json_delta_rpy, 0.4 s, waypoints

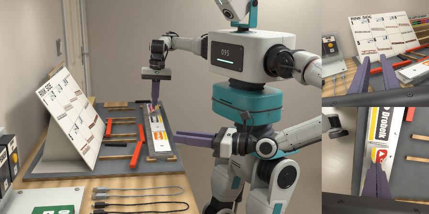R 297 -317 76, 7 -3 -100, 93 -36 7, 0. L 465 213 129, 70 -72 0, -72 -70 0, 24. Base. Camera 972 1128 531, -42 -86 -28, -90 44 -1

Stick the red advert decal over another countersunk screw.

{"right": {"position": {"x": -6.1, "y": 2.6, "z": -19.0}, "rotation": {"roll": 0.1, "pitch": 0.0, "yaw": 0.0}}, "left": {"position": {"x": 0.1, "y": -0.1, "z": 0.2}, "rotation": {"roll": 0.1, "pitch": 0.1, "yaw": 0.0}}}
